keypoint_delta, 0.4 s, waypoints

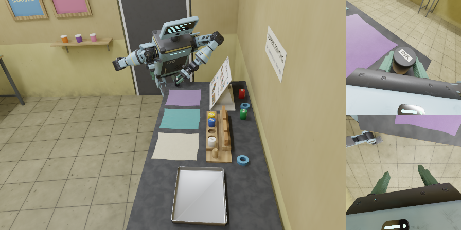R -254 947 1921, 1 100 0, 25 0 -97, 76. L -58 1062 2010, -80 49 -34, -40 -1 92, 48. Base. Camera 1112, -5 58 81, 100 9 0

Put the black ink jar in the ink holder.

R501500500 L500505501505501489499501507 B500500500
